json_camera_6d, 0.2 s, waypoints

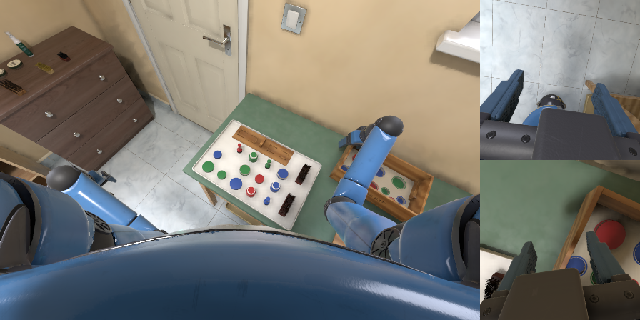R 488 -67 819, 3 17 98, 100 7 -4, 69. L -545 116 726, -24 29 93, 57 -73 38, 94. Base. Camera 817, 0 -46 -89
{"right": {"position": [0.488, -0.067, 0.819], "rotation": [0.076, -0.983, 0.170, 0.997, 0.069, -0.044], "gripper": 0.069}, "left": {"position": [-0.545, 0.116, 0.726], "rotation": [-0.785, -0.619, -0.012, 0.570, -0.731, 0.376], "gripper": 0.094}, "base": [0.000, 0.000, 0.000]}

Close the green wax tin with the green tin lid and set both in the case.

{"right": {"position": [0.429, -0.077, 0.826], "rotation": [0.061, -0.983, 0.171, 0.998, 0.056, -0.031], "gripper": 0.069}, "left": {"position": [-0.545, 0.117, 0.726], "rotation": [-0.785, -0.619, -0.012, 0.570, -0.731, 0.375], "gripper": 0.094}, "base": [0.000, 0.000, 0.000]}
